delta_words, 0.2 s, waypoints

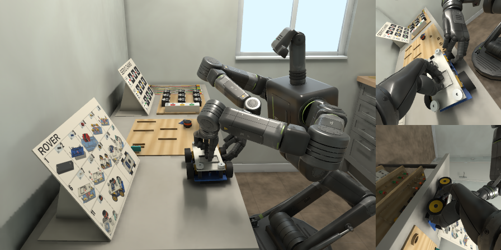R 139 508 962, -72 69 -6, 8 0 -100, 48, tips 17 15 124, 24 77 125, 7 77 124, -10 42 56, -22 42 51. L 76 469 864, -1 100 1, 7 1 -100, 5, tips 15 -36 124, 24 -56 125, 6 -57 125, -10 -40 66, -21 -39 59. Base. Camera 551, 0 38 93, 100 0 0

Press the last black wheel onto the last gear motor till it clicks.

R left 13 down 3 cw 1 close 15t501540488i497479495m499481495r500500501l500500500 L left 1 down 1 near 1 tipaway 0 open 4t500503501i500500500m500500500r499501500l500500500
